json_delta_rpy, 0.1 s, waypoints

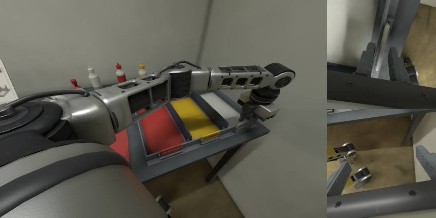R 378 -172 1046, 20 51 -84, 93 -36 0, 110. L 565 7 878, 9 -5 -99, -47 -88 0, 24. Base. Head 42 42. Camera 102 56 1229, 55 50 -67, 67 -74 0

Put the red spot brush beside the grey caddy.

{"right": {"rotation": {"roll": 0.0, "pitch": -0.3, "yaw": 0.1}}, "left": {"position": {"x": -5.5, "y": 4.8, "z": 50.7}, "rotation": {"roll": 0.3, "pitch": 0.5, "yaw": -0.2}}, "base": {"forward": 0.4, "left": -0.2, "turn_left": 0.0}, "head": {"pan": -0.4, "tilt": 0.0}}
